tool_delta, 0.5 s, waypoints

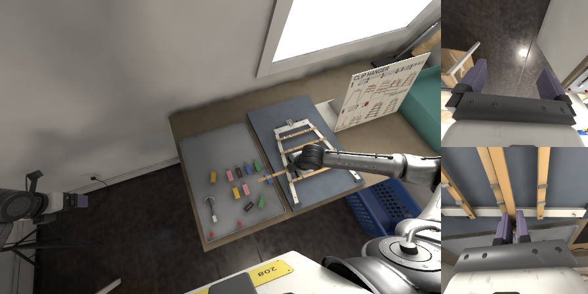R 330 734 181, 0 100 0, 32 0 -95, 11. L -518 588 13, 0 100 0, 95 0 31, 94. Base. Head -18 69. Camera 799, 0 93 36, 100 0 0

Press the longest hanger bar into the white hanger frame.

R603596501500500500489 L500500500500500500500 B500500500
